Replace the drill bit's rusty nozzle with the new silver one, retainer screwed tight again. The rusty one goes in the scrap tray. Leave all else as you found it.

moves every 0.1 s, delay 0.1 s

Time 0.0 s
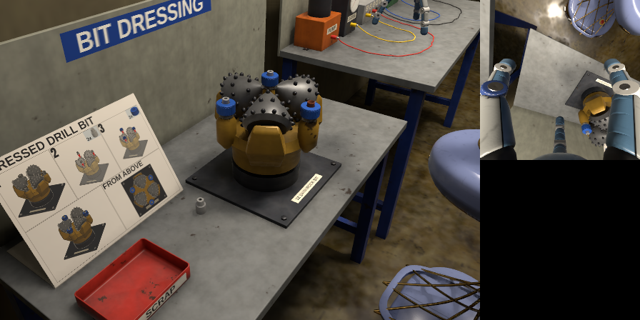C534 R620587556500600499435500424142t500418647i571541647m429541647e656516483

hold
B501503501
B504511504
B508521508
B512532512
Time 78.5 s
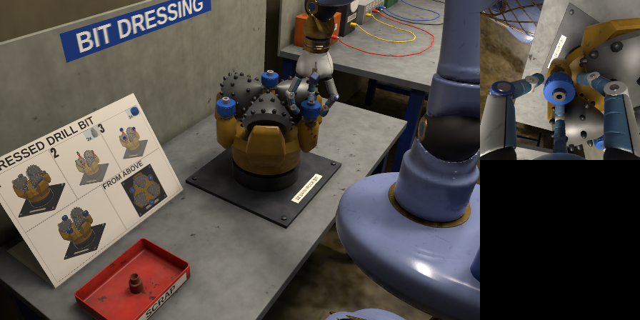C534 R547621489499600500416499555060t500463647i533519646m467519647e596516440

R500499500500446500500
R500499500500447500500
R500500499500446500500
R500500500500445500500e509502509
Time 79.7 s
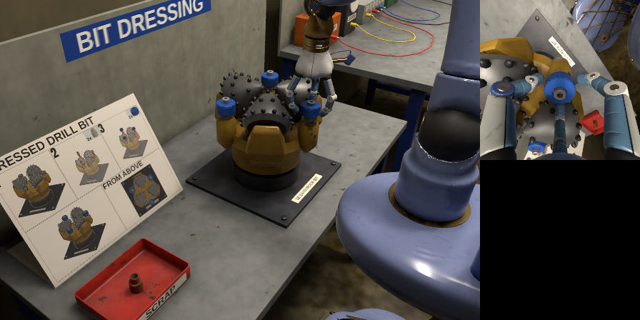C534 R547620489500600500471500404059t500463647i533519646m467519647e604518447

Rt500503500i498499500m503499500
Rt500505500i496498500m505498500
Rt500505500m505497500
Rt500505500i496498500m504497500
Rt500505500i496498500m504497500
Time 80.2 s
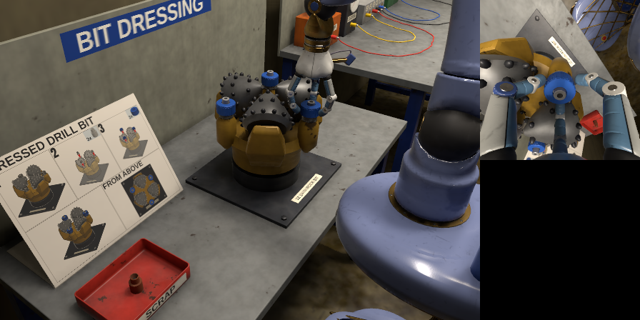C534 R547620489500600499471500404052t500467647i530518646m471517647e604518447

Rt500505500i496498500m504497500
Rt500500499i496498500m505498500
Rt500499500i496498501m500500499
Rt500511496i489493496m512493495
Rt500523492i477487489m524486488
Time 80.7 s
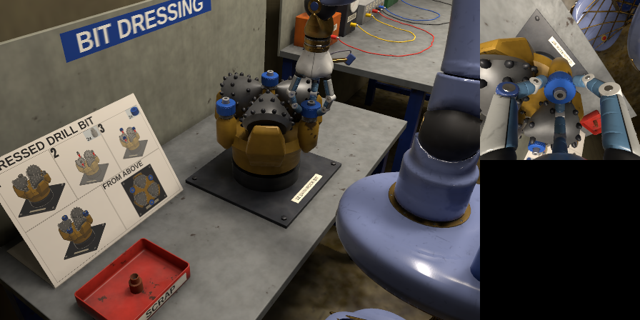C534 R547620489500600499471500404045t500469647i526515647m474515647e604518447

Rt500530486i469482480m533481480
R500500500500503500500
R500500499500508500500i470481481
R500500499500521500500t500527487
R500500499500534500500
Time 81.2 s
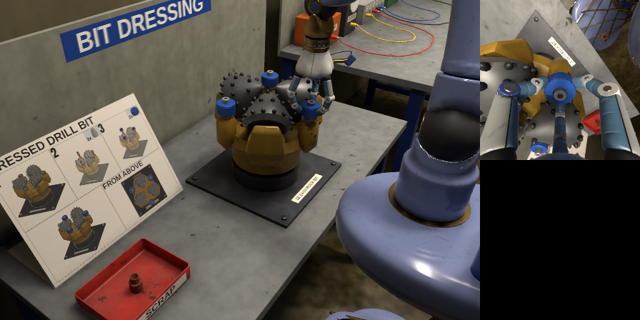C534 R547620489500600500466500406041t500472646i525515646m476514646e604518447

R500500499500546500500
R500500500500552500500
R500500500500554500500e494499495
R500500499500555500500
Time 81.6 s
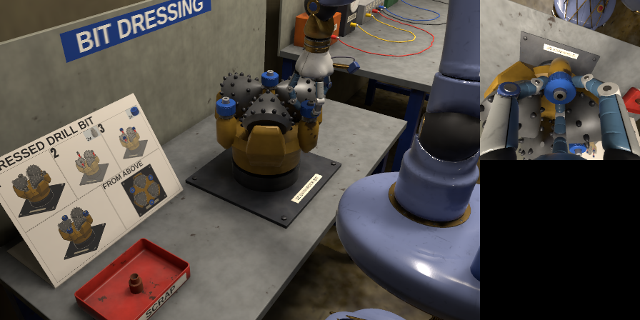C534 R547620489500600500419500442041t500472646i525514646m476514646e600516443

R500500499499556500500
R500499499499555500500
R500500500500556500500
R500500499500555500500
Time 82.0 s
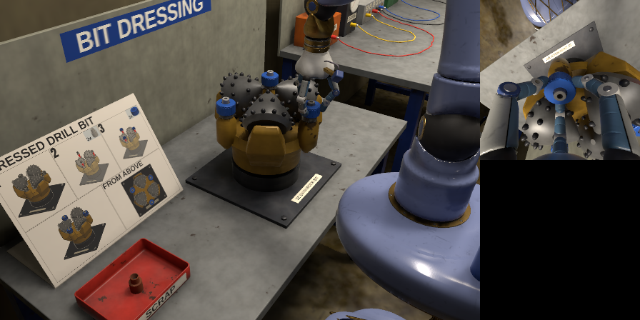C534 R547620489500600499402500518041t500472646i525514646m476514646e597516441

R500500499500555500500i469482481m531480481
R500500499500554500500
R500500499500556500500
R500500500500555500500
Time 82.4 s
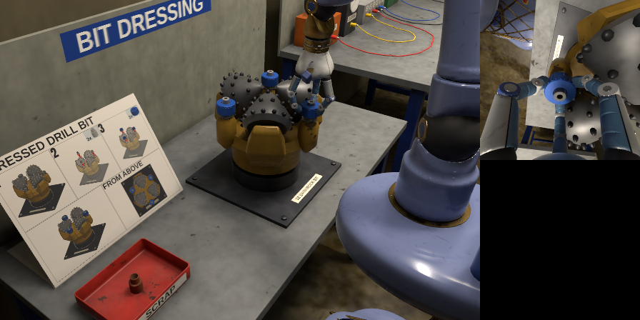C534 R547621488500600500444500583041t500472646i524515646m476514646e595516439

R499500500500554500500
R499500500500555500500
R500500500500555500500e501500499
R500500500500555500500
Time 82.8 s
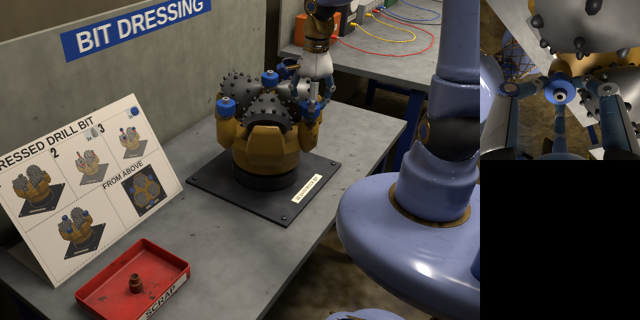C534 R546621488500600500520500598041t500472646i524515646m476514646e594516438

R500500500500555500500
R500500500500555500500
R500500500501555500500
R500500500501555500500
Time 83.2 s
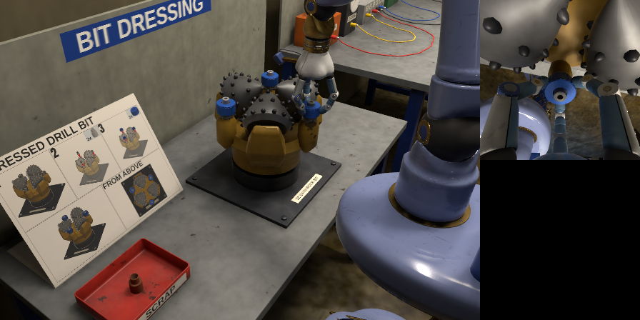C534 R546621489500600500584500554041t500472646i524515646m476514646e593516438

R500500500500555500500
R500500500500552500500
R500500500500533500500
R500500500500513500500
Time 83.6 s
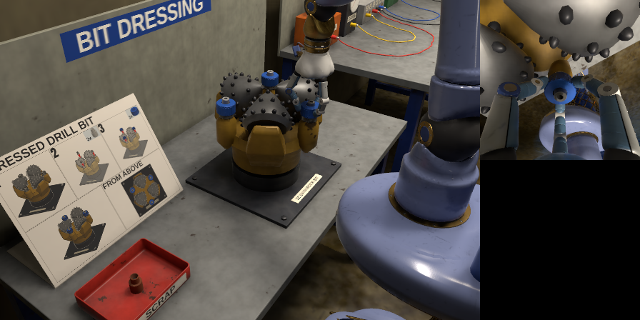C534 R546621489500600500598500479041t500472646i525515646m476514646e592516437

hold
Rm530479481
Rt500520492i476485487m524484487
R500500500500499500500t500507498i491495497m509494497
R500500500500498500500t500499500i501500500m500501500
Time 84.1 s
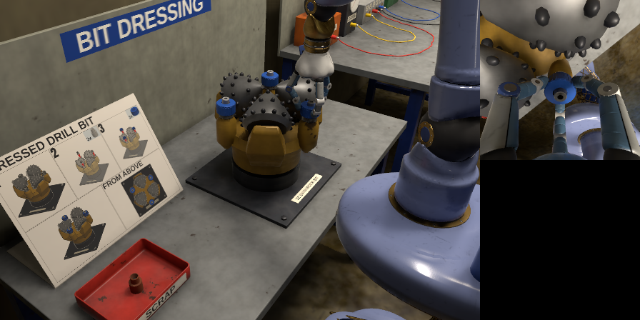C534 R546621489500600500595500468041t500472646i524515646m476514646e592516437

R500500500500498500500t500499500i501500500m499501500
R500500500500498500500t500499500i501500500m499501500
Rt500498500i501501500m499501500
R500500500500495500500t500495500i505502500m495503500
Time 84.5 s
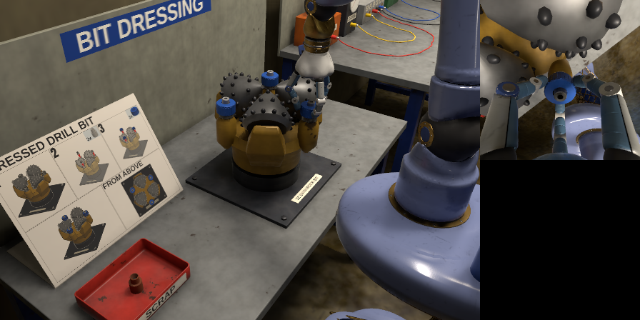C534 R546621489500600500596500470046t500469647i526516647m473515647e592516437

R500500500500477500500t500493500i507503500m494504500
R500500500500458500500t500495500i505502500m495503500
R500500500500448500500e504500503
R500500500500446500500
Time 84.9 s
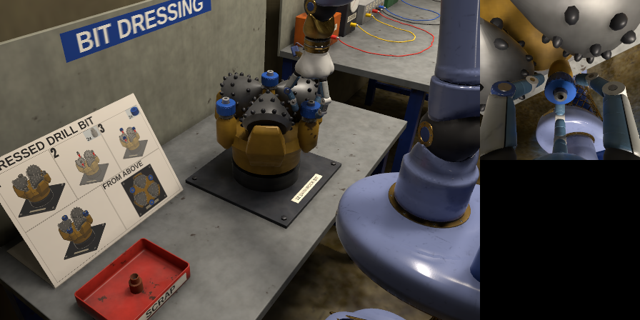C534 R546621489500600500600500501058t500463647i532519647m468519647e592516437

R500500501500446500500
R500500500500446500500
R500500500500446500500
R501500500500446500500
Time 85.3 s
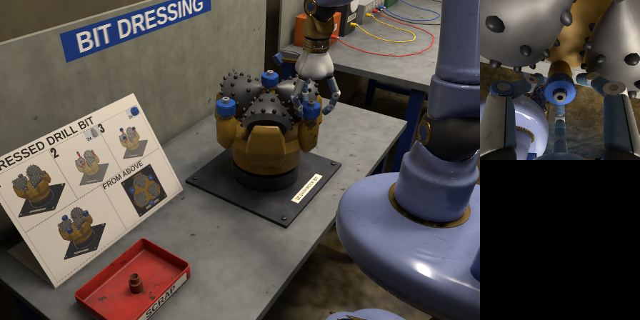C534 R546621489500600501570499572059t500462647i533519647m467519647e594516438

R500500500500446500500
R500500500500447500500e504500504
R500499500499446500500
R500499500499446500500
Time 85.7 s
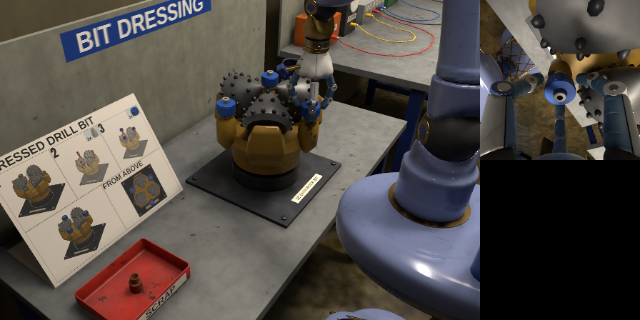C534 R546621488500600501499499600059t500462647i533519647m467519647e595516439

R500500500500446500500
R500500500500446500500
R500500500500446500500
R500500500500446500500e506501505
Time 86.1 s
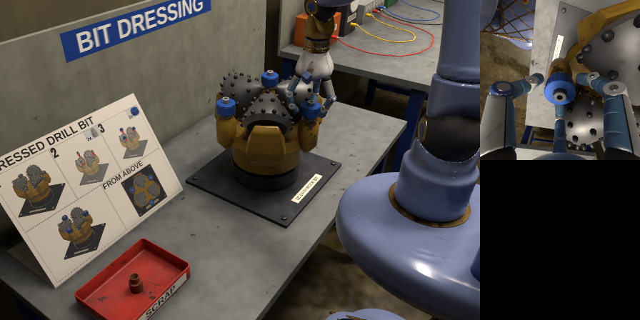C534 R547621488499600500428500570059t500462647i533519647m467519647e596516440

R500500500500446500500
R500499500500446500500
R499499500500447500500
R500500500500446500500
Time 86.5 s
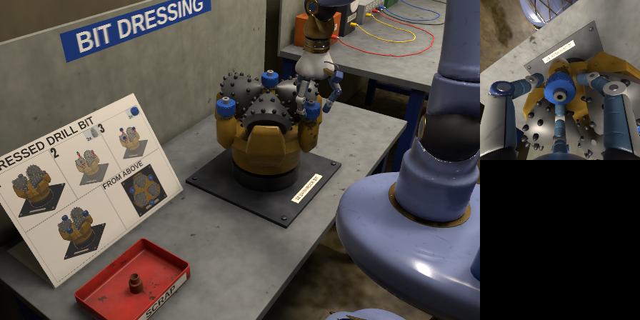C534 R547621489500600499400500499059t500462647i533519647m467519647e598516442

R501500500500446500500e509503509
R500500500500446500500
R500500500500446500500
R500500500500450500500
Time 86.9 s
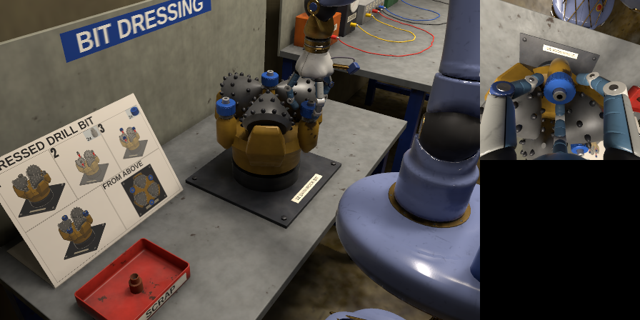C534 R547621489500600499430500429059t500462647i533519647m467519647e601517445

R500500500500468500500
R500500500500488500500
hold
hold
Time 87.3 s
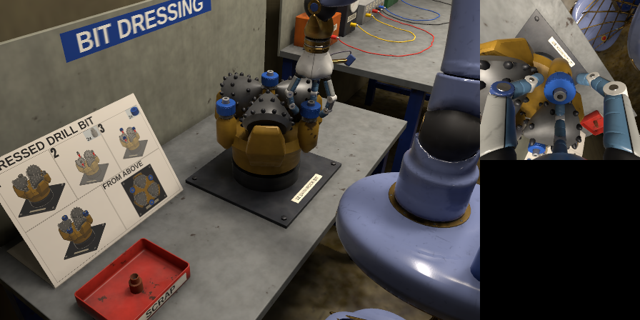C534 R547621489500600499471499404059t500462647i533519647m467519647e604518448

Rt500505500i496497500m504497500
hold
Rt500505500i496498500m504497500
Rt500505500i495498500m504498500
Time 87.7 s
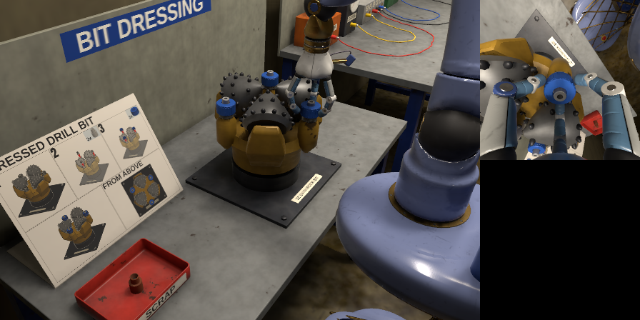C534 R547621489500600499471499404051t500467647i529517647m470517647e604518448

Rt500505500i496498500m504498500
Rt500505500i496497500m504498500
Rt500499500i500499500m504498500
Rt500506498i493496498m507496498
Rt500517493i480489491m519489491
Rt500527488i469483482m529483483
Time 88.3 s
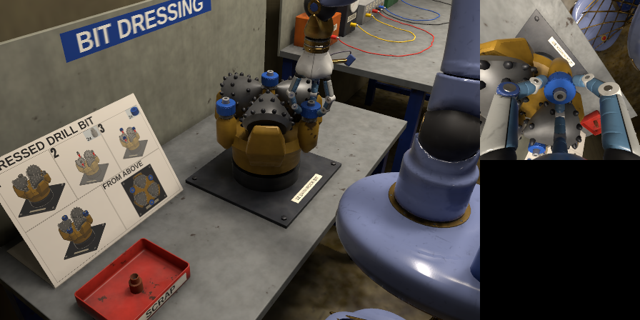C534 R547621489500600499471499404044t500470647i526515647m475514647e604518448

R500500500500501500500t500528487i468481480m532482480
R500500499500504500500
R500499499500513500500
R500499499500528500500
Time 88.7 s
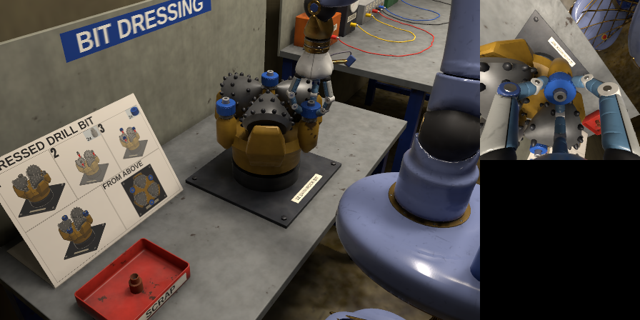C534 R547621489500600499467500406041t500472646i525514646m476514646e604518448

R501499499500541500500
R501499500500550500500
R501499500500554500500
R501499499500555500500
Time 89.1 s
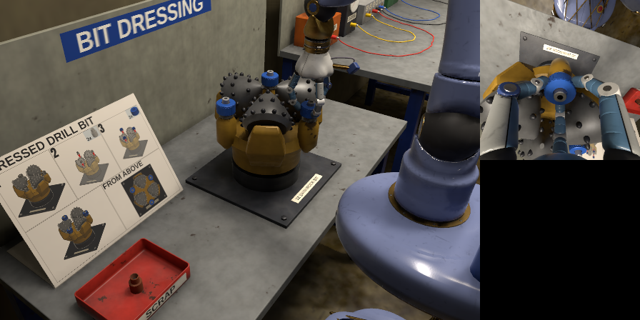C534 R547621489500600499419500442041t500472646i525514646m476515646e600517444

R500499499500555500500e495499495
R500499499500555500500
R500499499500556500500
R500499500500556500500m530481481
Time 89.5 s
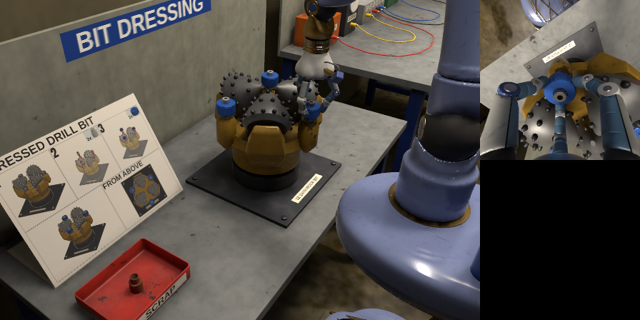C534 R547621489500600500401500517041t500472646i525514646m476515646e598516442

R500499500500555500500
R500499500500555500500
R500499500500555500500
R500499500500555500500
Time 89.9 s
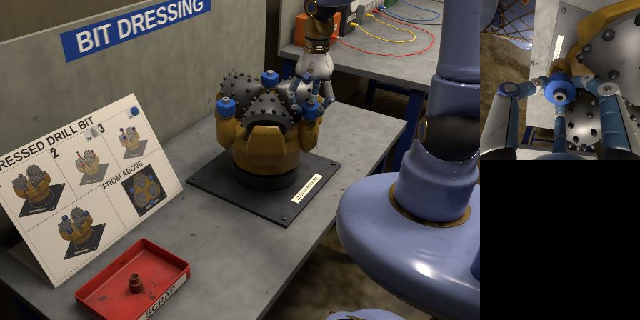C534 R547621488500600500444500583041t500472646i525514646m476514646e595516440

R500499500500556500500
R500499500500556500500
R500499500501555500500
R500499500501555500500e500500499
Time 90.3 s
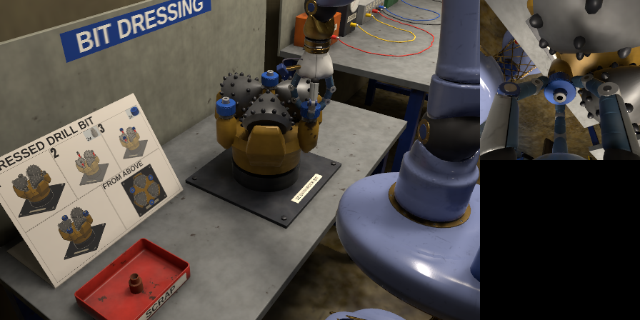C534 R546621488500600500520500598041t500472646i525514646m476514646e594516439

R500499500500555500500
R500499500500555500500
R500499500500555500500
R500499500500555500500
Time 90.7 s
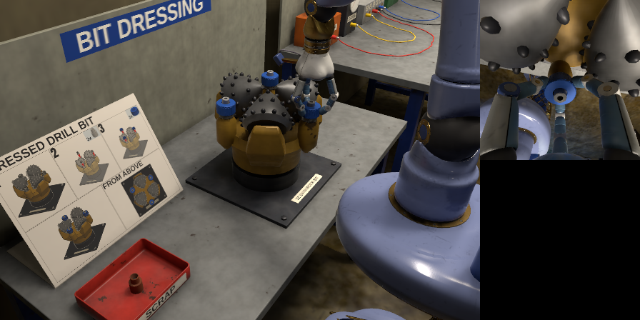C534 R546621489500600501584500554041t500472646i525514646m476514646e594516438

R500499500500555500500
R500499500500556500500
R500499500500543500500
R500499500500521500500
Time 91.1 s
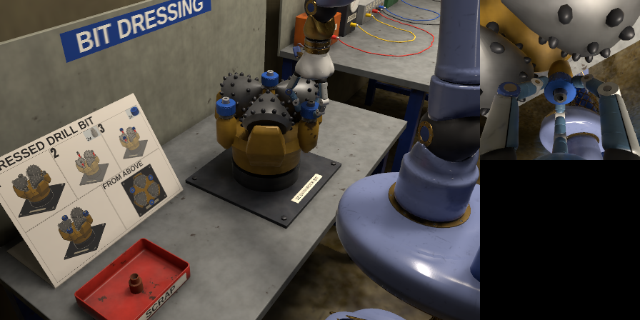C534 R546621489500600500598500478041t500472646i525514646m476514646e593515437

R500499500500506500500
Rm530480481
hold
Rt500514495i483490493m516489493
R500499500500499500500t500501500i500500501m501500500
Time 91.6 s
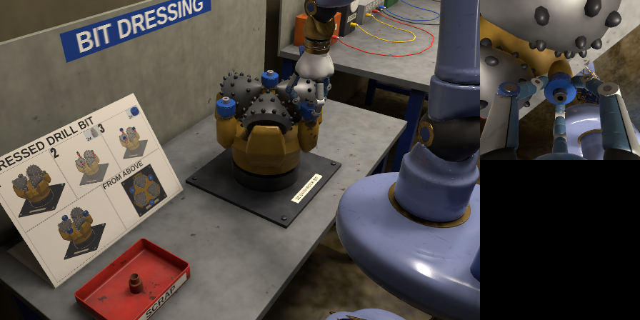C534 R546621489500600500595500468041t500472646i525514646m476514646e592515437

R500499500500498500500t500499500i501500500m500501500
R500499500500498500500t500499500i501500500m499501500
R500500500500498500500t500498499i501500499m499501499
Rt500498499i502501499m499501499
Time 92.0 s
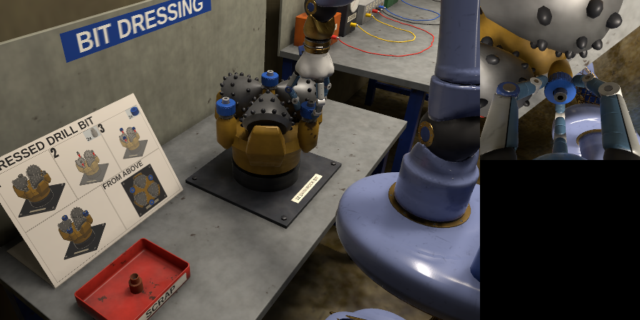C534 R546621489500600500595500470045t500469647i527516647m474516647e592515437

R500500500500487500500t500493500i506503500m494503500
R500500500500466500500t500494500
R500500500500451500500
R500500500500446500500t500499500e504501504
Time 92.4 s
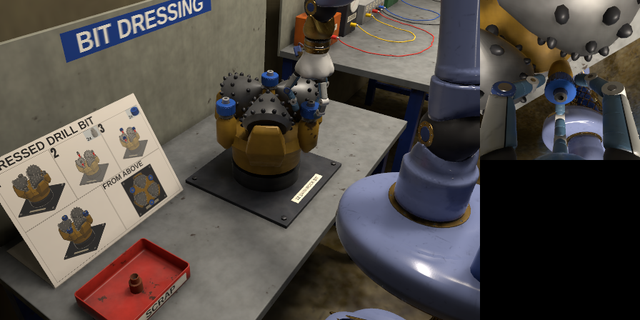C534 R546621489500600501600500493056t500464646i531518646m469518646e592515437

R500499500500446500500
R500499501500446500500
R500500500500445500500
R500500500500445500500
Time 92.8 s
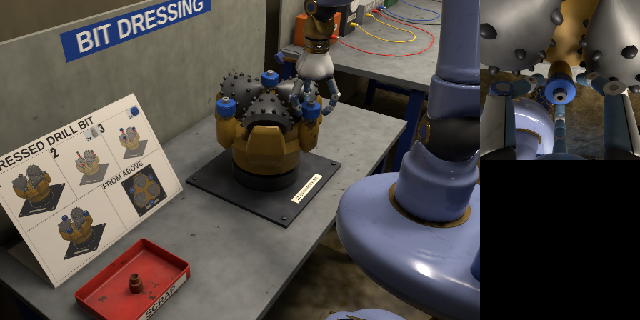C534 R546621489500600501576500565059t500463646i533519647m468519646e594516438

R501500500500445500500
R500500500500445500500
R500500500500445500500
R500500500500446500500e505501505
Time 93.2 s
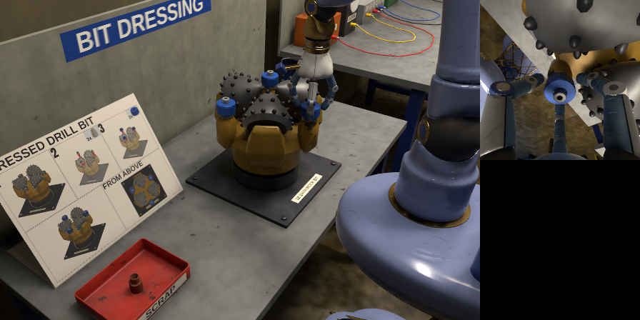C534 R546621488499600501506499600059t500463646i533519647m468519646e594516439

R501500500500446500500
R501499500500446500500
R500499500500445499500
R499500500500445499500
